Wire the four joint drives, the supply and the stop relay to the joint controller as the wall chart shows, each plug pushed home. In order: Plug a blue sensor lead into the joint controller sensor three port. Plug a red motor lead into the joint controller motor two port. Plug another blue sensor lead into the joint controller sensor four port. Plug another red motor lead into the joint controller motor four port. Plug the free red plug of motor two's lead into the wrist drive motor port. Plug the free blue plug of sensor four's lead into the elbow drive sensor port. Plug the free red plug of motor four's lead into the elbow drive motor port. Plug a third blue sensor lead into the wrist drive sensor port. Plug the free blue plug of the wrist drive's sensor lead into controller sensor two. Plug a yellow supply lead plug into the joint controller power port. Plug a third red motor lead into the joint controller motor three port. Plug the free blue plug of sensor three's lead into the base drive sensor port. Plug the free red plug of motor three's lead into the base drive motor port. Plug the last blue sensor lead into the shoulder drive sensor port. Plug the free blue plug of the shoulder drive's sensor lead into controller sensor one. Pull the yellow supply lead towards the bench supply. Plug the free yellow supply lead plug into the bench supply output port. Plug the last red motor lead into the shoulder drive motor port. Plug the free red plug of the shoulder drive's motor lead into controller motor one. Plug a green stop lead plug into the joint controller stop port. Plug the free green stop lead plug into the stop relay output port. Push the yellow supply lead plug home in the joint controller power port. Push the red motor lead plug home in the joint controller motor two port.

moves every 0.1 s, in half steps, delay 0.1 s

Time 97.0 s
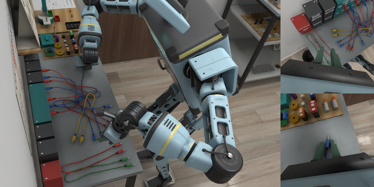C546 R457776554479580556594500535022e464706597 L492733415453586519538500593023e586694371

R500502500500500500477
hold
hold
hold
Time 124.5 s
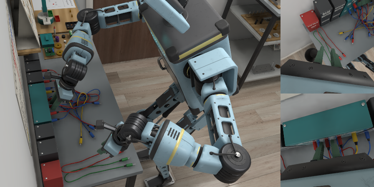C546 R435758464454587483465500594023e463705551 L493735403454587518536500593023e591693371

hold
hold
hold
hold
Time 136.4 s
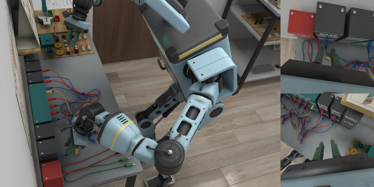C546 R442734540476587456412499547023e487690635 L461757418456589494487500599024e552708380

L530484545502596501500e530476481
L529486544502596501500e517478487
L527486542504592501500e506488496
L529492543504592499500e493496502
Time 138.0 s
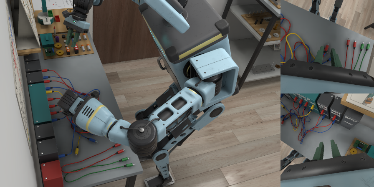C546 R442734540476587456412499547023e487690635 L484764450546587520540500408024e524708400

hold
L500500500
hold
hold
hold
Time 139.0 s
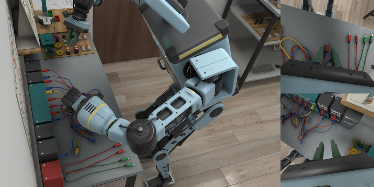C546 R442734540476587456412499547023e487690635 L486767451537592514534500406024e527709398

L506530502494504517500
L504536501497502509500
L500532500
L500522500
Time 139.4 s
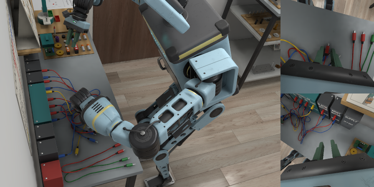C546 R442734540476587456412499547023e487690635 L486773451529595510532500405024e529711397

L500510500
hold
L500500500
L500500500499500502477
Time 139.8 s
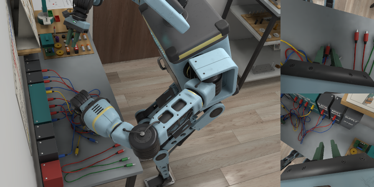C546 R442734540476587456412499547023e487690635 L486775451529595510532500405024e529712397

hold
L501500498500500500500
hold
L500500500
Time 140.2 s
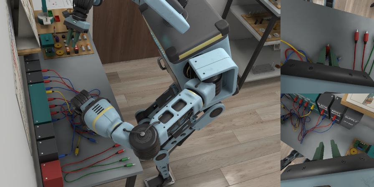C546 R442734540476587456412499547023e487690635 L486775451529595510532500405011e529712397

hold
hold
L500482500500486500500
L499462502500468500500
L498444499500452500500e517474476
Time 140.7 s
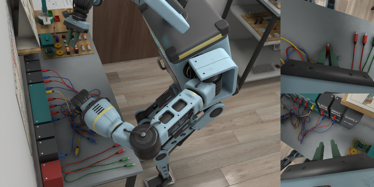C546 R442734540476587456412499547023e487690635 L486771451527595513543500410011e530711395

L497436497500438500500e524470470
L490440488503424499500e531478467
L485454477505416498500e538486465
L479466469505412498500e545490465
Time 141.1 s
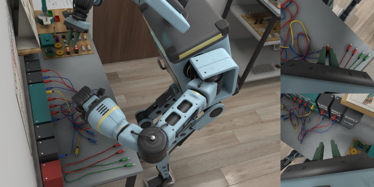C546 R442734540476587456412499547023e487690635 L484758448517595527584500446011e537705388

L476476466505412498500e546492468
L475482463507410498500e548494468
L477484464506412500500e549496471
L475484463506412502500e551492472
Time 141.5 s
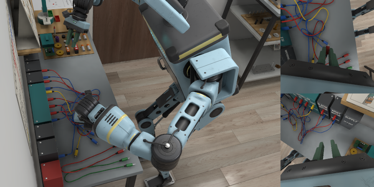C546 R442734540476587456412499547023e487690635 L479753440496593537599499511011e547704381

L476486461505412504500
L476488461505412504500
L476492461504412506500
L476496461504412506500
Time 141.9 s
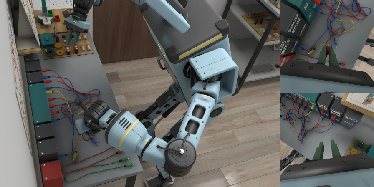C546 R442734540476587456412499547023e487690635 L474750432470591530571500570011e556703377

L476498461504412506500
L476498461502412507500
L476502461499412508500e490504505
L469514461499414508500e469510514
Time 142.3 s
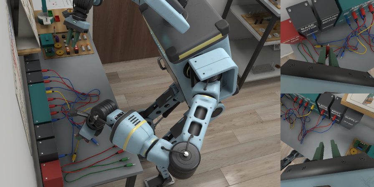C546 R442734540476587456412499547023e487690635 L468750423454588506512500599011e557704377

L462524463498418506500
L463530472499440504500
L469528485499466502500
L486518493499484502500
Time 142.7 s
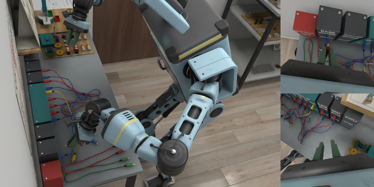C546 R442734540476587456412499547023e487690635 L460756417454587484467499594011e549709382

L496506499
hold
hold
hold
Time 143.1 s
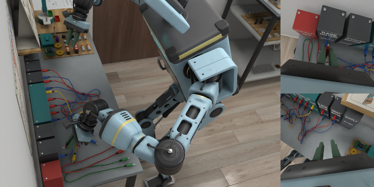C546 R442734540476587456412499547023e487690635 L460757417453587483465499594011e548709382

hold
hold
L495500492
L490500486
L488498487
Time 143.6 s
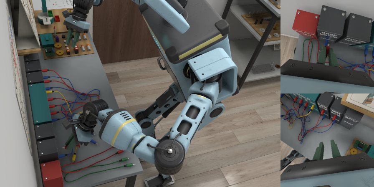C546 R442734540476587456412499547023e487690635 L459757416453587483465499594011e548709382

L484498490
L486500493
L487500495
L487500495
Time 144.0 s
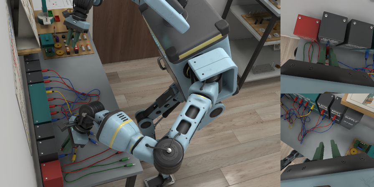C546 R442734540476587456412499547023e487690635 L456757413454587483465499594011e547709383

L489498496
L485500495
L483500494
L482500491497500503500
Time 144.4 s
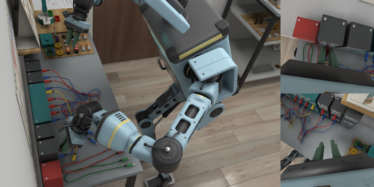C546 R442734540476587456412499547023e487690635 L454757413454587484465499594011e545709384

L478498490
hold
hold
hold
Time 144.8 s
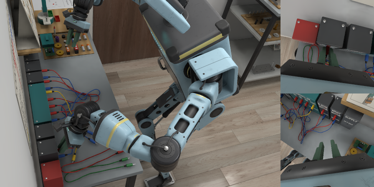C546 R442734540476587456412499547023e487690635 L453757413455587483465500594011e545709384

L495500496
L504500501
L506500502501498503500
hold
L506500502501500498500
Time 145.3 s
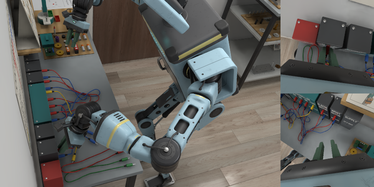C546 R442734540476587456412499547023e487690635 L453757413453586483465499594011e546710384

Le498492499
hold
hold
hold
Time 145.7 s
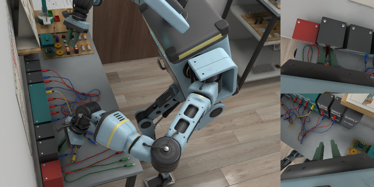C546 R442734540476587456412499547023e487690635 L453757413453587483465500594011e545709384

hold
L504500501501500498512
L502500501
hold
hold
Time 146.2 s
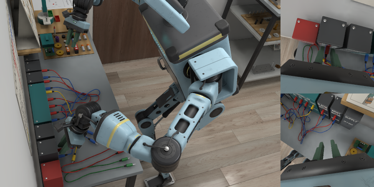C546 R442734540476587456412499547023e487690635 L454757413453587483465500594023e545709384

hold
hold
hold
L509484503
L521466508500504500500
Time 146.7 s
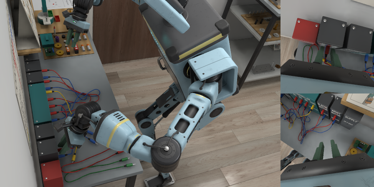C546 R442734540476587456412499547023e487690635 L454756413454587483465500594023e546708383

L535454515500520500500
L549456524503540499500
L551472529504564499500
L550492531504584499500e563478472
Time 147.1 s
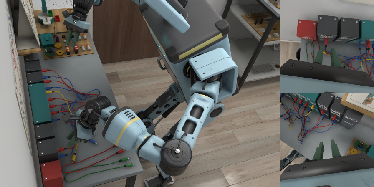C546 R442734540476587456412499547023e487690635 L464747418450587498494499600023e555704378

L549504530505590498500e552478479
L542502530505588498500e537484486
L540504530505586498500
L539504527505584498500
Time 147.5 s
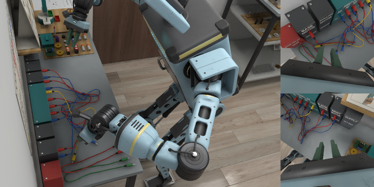C546 R442734540476587456412499547023e487690635 L474747425461587530557497582023e564701374

L539504527506584496500
L537502528504590495500
L535502528501598496500e451506516
L531502526501602496500e436504524
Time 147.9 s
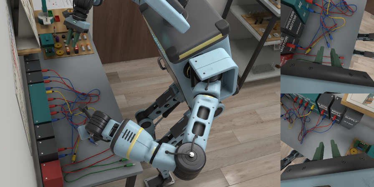C546 R442734540476587456412499547023e487690635 L482748430492587549596494527023e558702376

L526502522502600494500e427504531
L520502520499600496500e421492537
L515502518499600496500e418488545
L510500514498600495500e418490551
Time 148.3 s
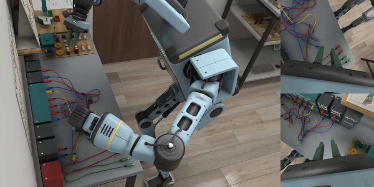C546 R442734540476587456412499547023e487690635 L487749435530586540588491453023e541701384

L504502512497600497500e421480554
L500500511497600497500e428446552
L497502509496600499500e433422554
L494508506496600499500e440424559
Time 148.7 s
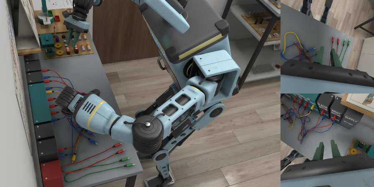C546 R442734540476587456412499547023e487690635 L487750438550586505530488405023e525691396

L487520502496594499500e452456555
L476542496496576499500e464498546
L469558491498554499500e474522535
L472554490500534500500
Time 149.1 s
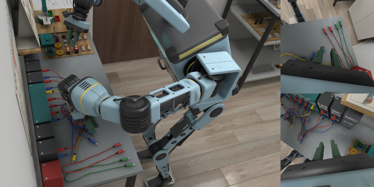C546 R442734540476587456412499547023e487690635 L483758437545586474472486405023e516688407

L480540491500520500500
L489520496
hold
hold
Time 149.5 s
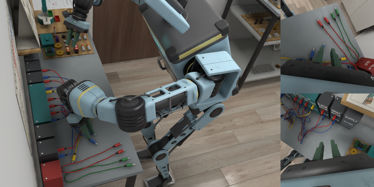C546 R442734540476587456412499547023e487690635 L480764436542586470464486408023e515691409

hold
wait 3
L506512502505506510500
L509524505508514518500
L511536506508514518500
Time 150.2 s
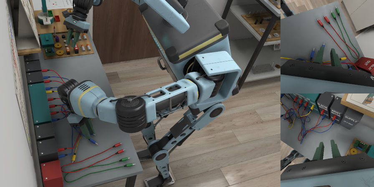C546 R442734540476587456412499547023e487690635 L481765437537588471462486409023e517691406

L508544507507512515500
L505542504
L502532501503502503500
L500518500
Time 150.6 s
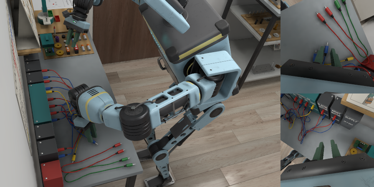C546 R442734540476587456412499547023e487690635 L482774438527592473457486411023e519695403

hold
hold
L500500500500500500477
hold
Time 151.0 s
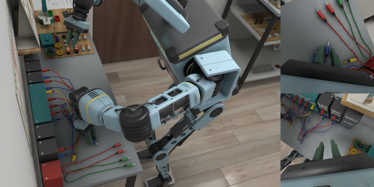C546 R442734540476587456412499547023e487690635 L482775438526593473457487411022e519696403

hold
hold
hold
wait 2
L502480501500488500500
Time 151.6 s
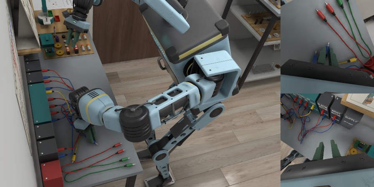C546 R442734540476587456412499547023e487690635 L482775438526593473457487411011e519696403

L505458504500476500500e502474494
L509442505500466500500
L512432507500456500500
L511424506500446500500
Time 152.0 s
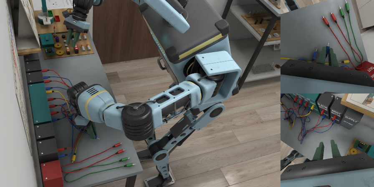C546 R442734540476587456412499547023e487690635 L484763439532593481480487403011e521690400

L509426505500436500500
L502450505503422499500e518478481
L492472504504410499500
L488488504504404499500
